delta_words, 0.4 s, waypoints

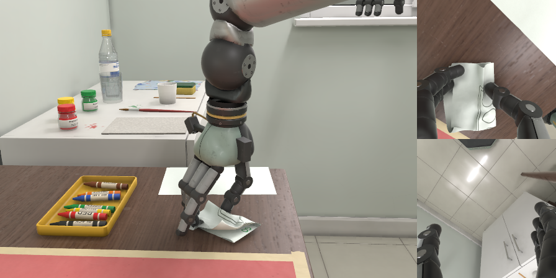R 424 11 1088, 0 100 0, -76 0 -66, 126, tips 0 -75 145, 23 74 147, 0 74 147, -23 74 147. L 19 309 631, -3 100 8, 83 -2 56, 42, tips 0 6 143, 23 -39 147, 0 -54 147, -23 -90 139. Camera 1088, 0 29 96, 100 1 0

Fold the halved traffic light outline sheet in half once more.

R right 0 tipaway 0 L right 1 up 2 away 1 tipright 1 close 8t500500500i500500501m500509500r500500500
